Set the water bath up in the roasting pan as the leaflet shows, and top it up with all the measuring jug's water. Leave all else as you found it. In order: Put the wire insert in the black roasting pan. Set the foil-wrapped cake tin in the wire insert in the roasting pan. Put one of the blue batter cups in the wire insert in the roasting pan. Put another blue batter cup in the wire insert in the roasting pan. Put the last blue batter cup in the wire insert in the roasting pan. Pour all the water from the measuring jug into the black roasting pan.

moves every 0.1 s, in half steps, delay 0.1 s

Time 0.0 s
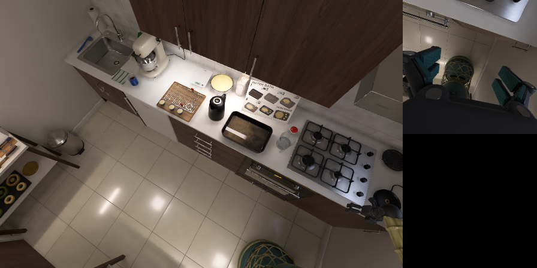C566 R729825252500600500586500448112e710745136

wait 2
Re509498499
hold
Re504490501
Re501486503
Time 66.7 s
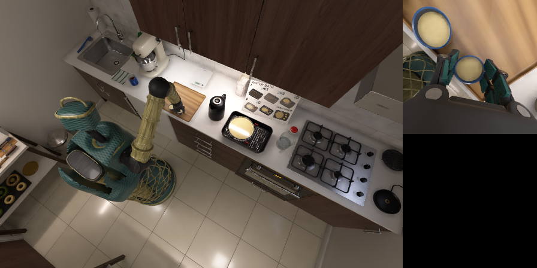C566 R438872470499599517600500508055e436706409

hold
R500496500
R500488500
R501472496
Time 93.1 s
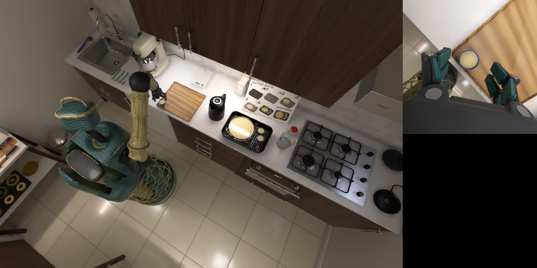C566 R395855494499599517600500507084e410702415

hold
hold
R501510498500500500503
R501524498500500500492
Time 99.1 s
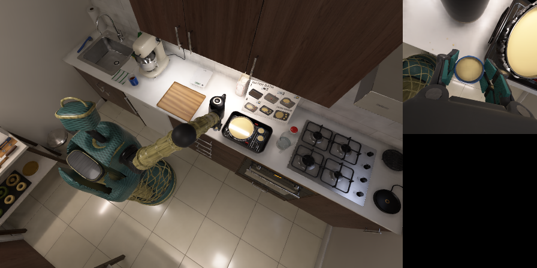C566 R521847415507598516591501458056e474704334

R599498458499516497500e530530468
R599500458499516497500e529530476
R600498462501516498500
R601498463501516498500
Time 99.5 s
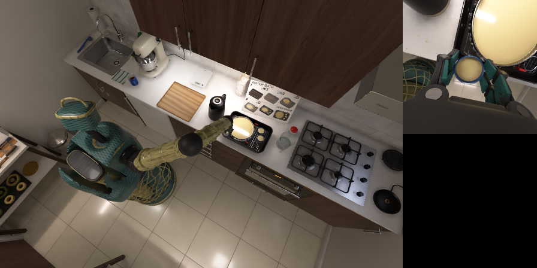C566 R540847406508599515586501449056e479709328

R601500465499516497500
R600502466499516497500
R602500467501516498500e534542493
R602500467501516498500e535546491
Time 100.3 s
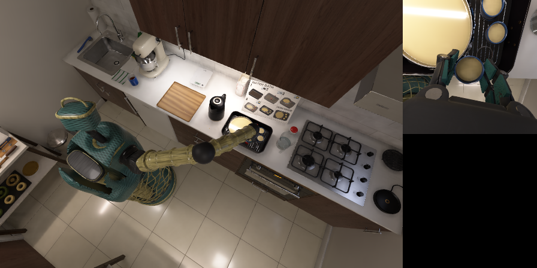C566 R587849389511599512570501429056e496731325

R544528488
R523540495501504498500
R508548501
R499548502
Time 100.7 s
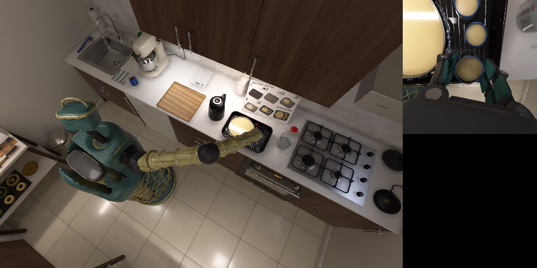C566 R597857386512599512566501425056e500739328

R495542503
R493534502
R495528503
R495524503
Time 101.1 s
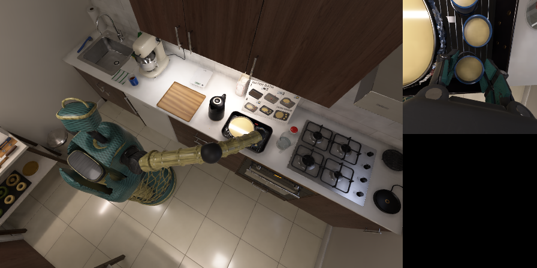C566 R597867386513599512566500425056e502742330

R495520503
R496516501
R498510499
R498506499
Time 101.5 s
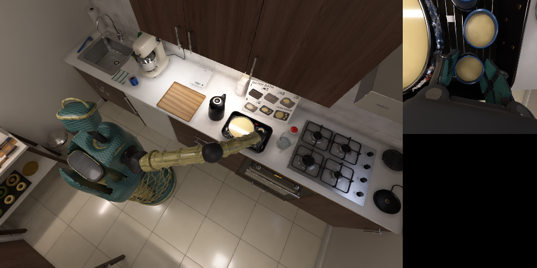C566 R596871387513598512566500425056e503744331

hold
hold
hold
R501502498
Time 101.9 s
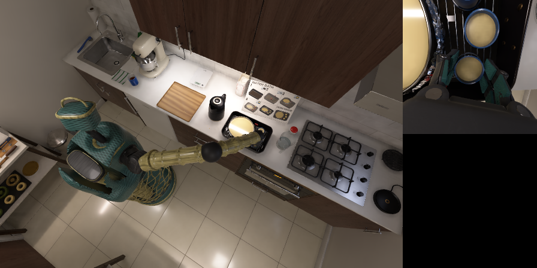C566 R596871387513598512567500425056e504745331

R501502498500500500500
hold
hold
R500502500500500500515
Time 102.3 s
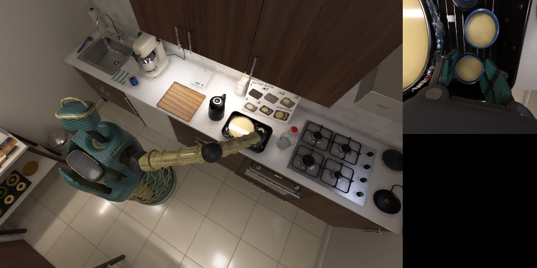C566 R596871387513598512567500425056e504745330

R501502498500500500511
hold
hold
hold
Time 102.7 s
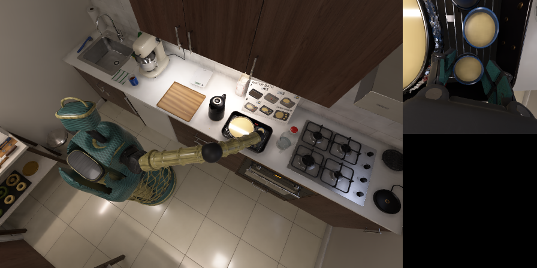C566 R597872386513598512567500426067e504745330

R495486503
R495474503
R495452503498500499500
R496434501496498499500
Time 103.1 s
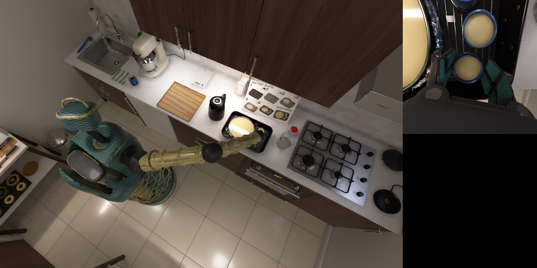C566 R597868386513598512567500425067e502741330

R498430499492490499500
R503440499485482499504
R506454500477476499500
R509466499472470497500
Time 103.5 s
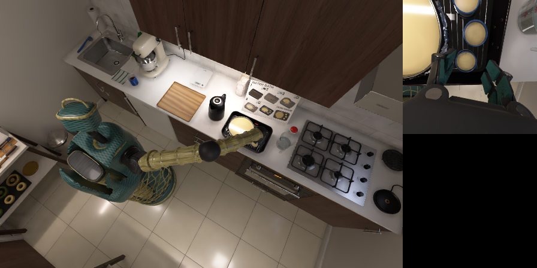C566 R597855386513599505573494432071e499735333

R512474496470466496497
R513480494468462495500
R515482492466462495500e500504544
R520486492466462495500e498504544
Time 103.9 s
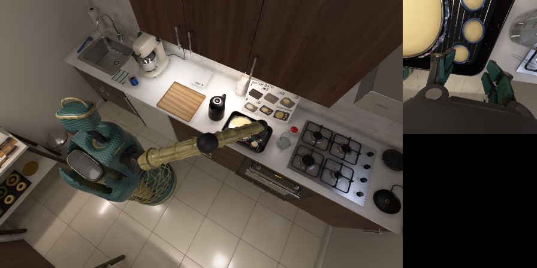C566 R600849385517598487588478458068e498734343

R522490491465460497500
R519490494465460497500
R516488497464460494500
R516486497465458492505
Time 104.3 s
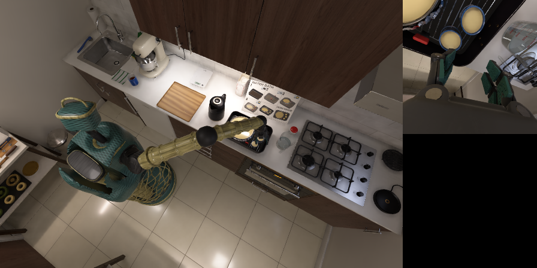C566 R605847383527591469595470493068e496734354

R516490495464460494500
R520496496466460495500
R525502496466460495497
R530506493466460495500
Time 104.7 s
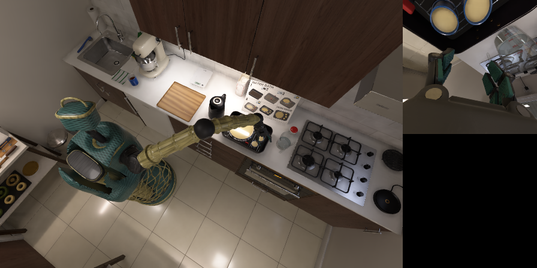C566 R609845382542580457590469530073e494735364

R530508493464460494500e494512542
R527508496464458494500
R528510497466458495500
R530514498467460493500
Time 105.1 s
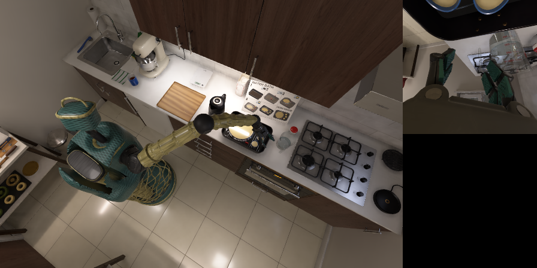C566 R617848380558566453575480563070e493738373

R530516498467460493500
R528514497468462495500
R522510497476470496500
R513504498484480497500e496514524
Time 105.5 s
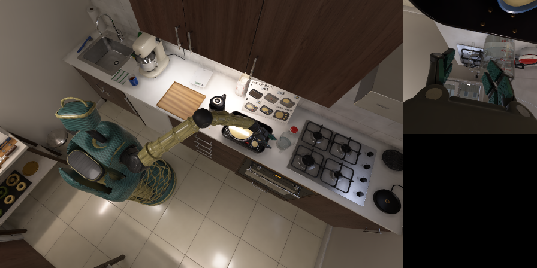C566 R624851379573553457553496585070e491743383

R504502499491490497500e499508510
hold
hold
hold
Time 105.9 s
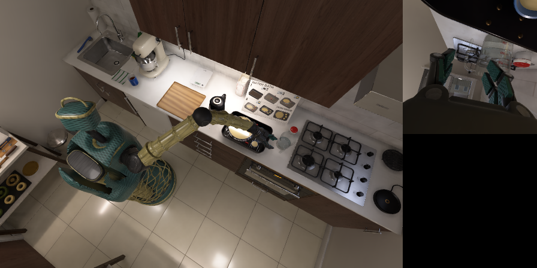C566 R625852379577550459547500588070e491744385

hold
hold
R498496499
hold
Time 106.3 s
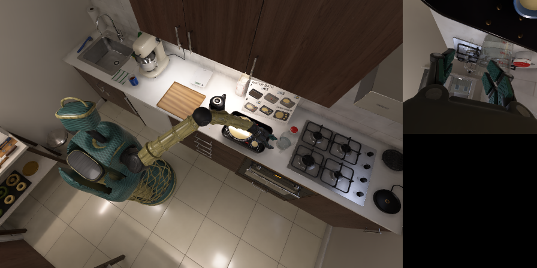C566 R625852379577550459547500588070e491744385

hold
hold
R504502495500500500495
R512508489500500500481
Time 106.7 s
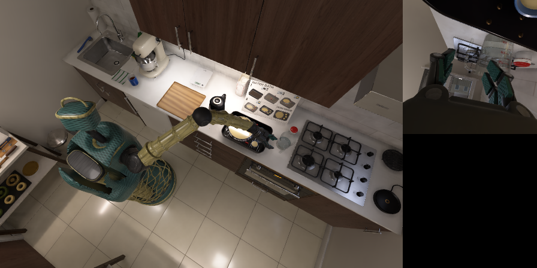C566 R625851379577550459547500588070e491744385

R525516483
R535522478500498500484
R538526475
R538524475500500500490
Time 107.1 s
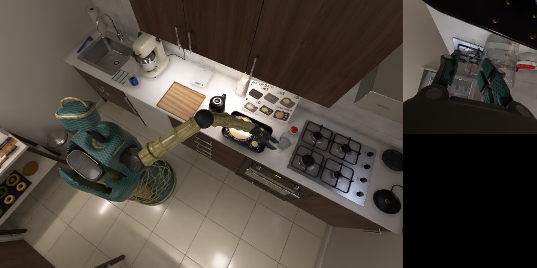C566 R631856374577550460546500589036e496751381

R536522476
R532522479
R532520481
R530518485
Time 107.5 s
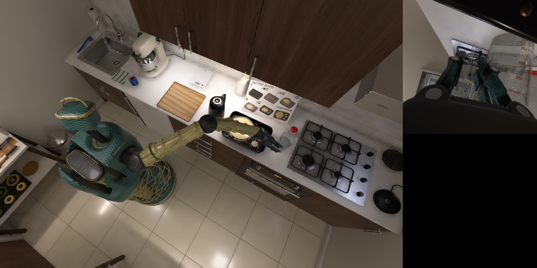C566 R638861370576550459547500588030e500758378

R529516484e518532479
R523516487e518530479
R518510489e508522488
R510506495e506516496
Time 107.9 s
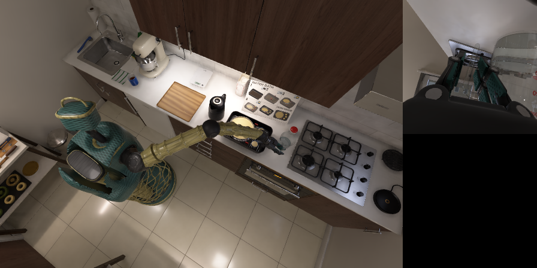C566 R646865366576550459547500588030e505767374

R503500499
hold
hold
R497498501500500500470
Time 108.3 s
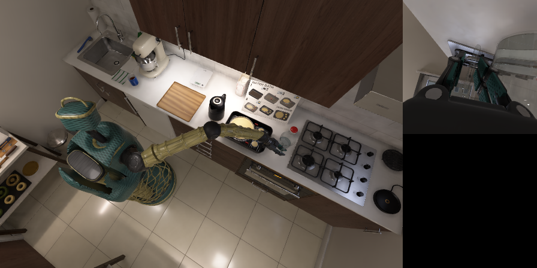C566 R646866365576550459547500588030e505767373

hold
R500498500
hold
hold
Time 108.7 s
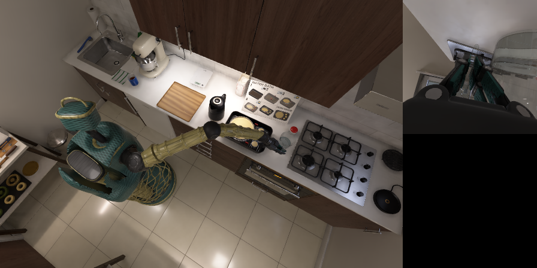C566 R647866365577550460547499588009e505767373

hold
hold
R498494499497500501500
R498484499
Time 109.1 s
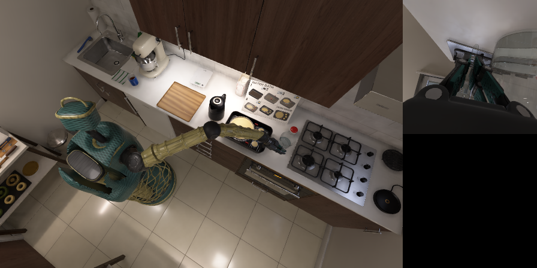C566 R647866365577550460547499588009e505767373

R496472499
R496456499
R496440501
R492430499503500497500
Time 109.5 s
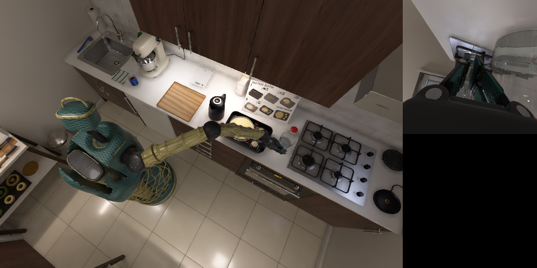C566 R647860365576551459546502589009e504761372

R487430495
R480436489499500497500e490456480
R473446480498500499500e491460478
R465458465498498499500e489462482
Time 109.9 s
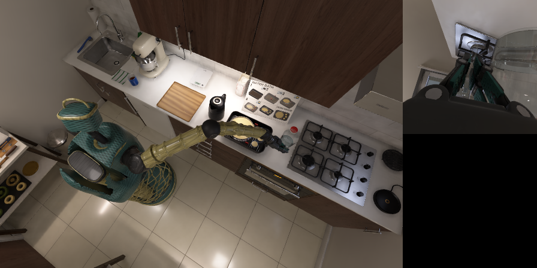C566 R645848362576550459546503589009e500749370

R460468457496498501500e491466484
R452478448493498502500e490470486
R449484445493498502500e491476489
R445490437493498502500e492478487
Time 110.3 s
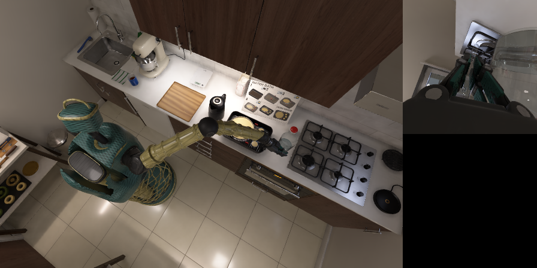C566 R637843352576550458543509590009e494738369

R445492437493498502500e496482486
R446494435492498504500e497484484
R447496438490498503500e497486484
R447498444490498503500e495484484
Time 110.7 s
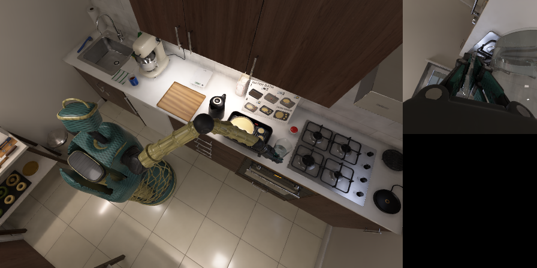C566 R625841338576549457541517590009e490730369

R445502450490496505500e493482483
R441502455490496505500e491478484
R440504460488496504500e487476489
R436504470487496506500e482474496
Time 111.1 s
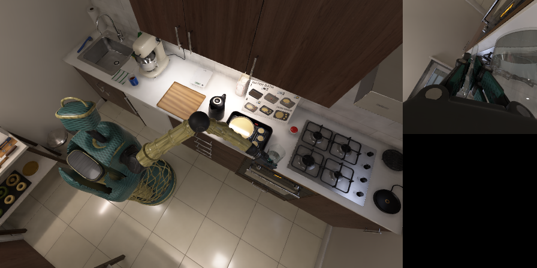C566 R611841328575547454536527589009e486724367

R436502478485496506500
R437496487485496506500
R441492495484496505500
R452490505484496505500
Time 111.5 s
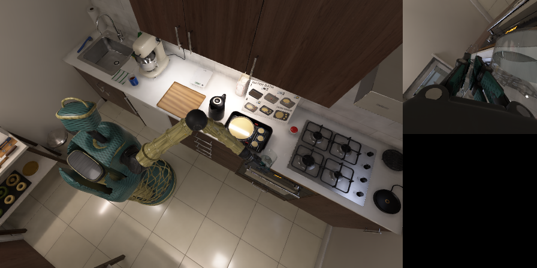C566 R599843324575546452531540586009e481720371

R465492511484498505500
R479492518484500505500
R490492522481500506500
R502492524484500505500
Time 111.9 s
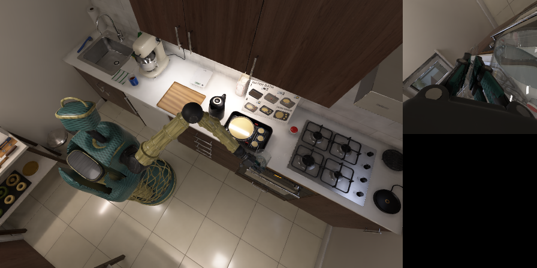C566 R592841326573542447527554580009e478724385

R504494525486500504500
R503490522489500502500
R501490517493500502500
R499492510497500501500
